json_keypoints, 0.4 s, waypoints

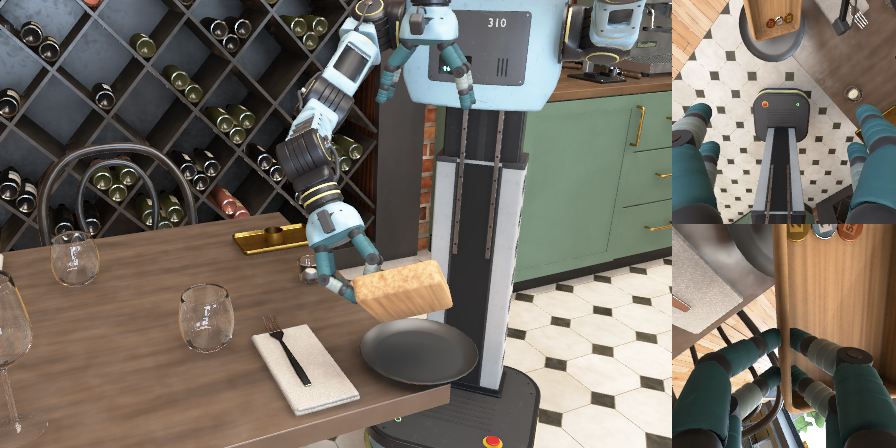R 679 -48 151, 33 54 -78, -33 84 44, 0, tips 19 -8 130, 19 8 131, -19 7 130, -19 -8 130. L 474 -17 401, 0 0 -100, 0 -100 0, 112, tips 19 66 131, 19 -66 131, -19 -66 131, -19 66 131. Camera 1446 210 582, -87 -34 -37, -36 93 0
{"right": {"points": [639.7, -112.7, 244.3, 682.5, -56.5, 146.8, 675.9, -39.8, 155.6], "thumb": [18.8, -7.5, 129.7], "index": [18.6, 7.6, 130.6], "middle": [-18.6, 7.2, 130.5], "ring": [-18.6, -8.1, 129.8]}, "left": {"points": [474.4, -17.7, 520.5, 474.3, -83.3, 400.4, 474.3, 48.4, 400.7], "thumb": [18.6, 66.1, 131.0], "index": [18.6, -66.2, 131.0], "middle": [-18.6, -66.1, 131.0], "ring": [-18.6, 66.2, 131.0]}}

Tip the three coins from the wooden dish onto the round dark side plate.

{"right": {"points": [641.5, -78.4, 216.2, 703.7, -11.8, 137.5, 697.4, 3.8, 148.2], "thumb": [18.8, 16.5, 114.7], "index": [18.6, -31.2, 99.7], "middle": [-18.6, -29.5, 100.7], "ring": [-18.6, 27.9, 102.8]}, "left": {"points": [474.3, -17.2, 520.6, 474.3, -82.9, 400.5, 474.2, 48.8, 400.6]}}
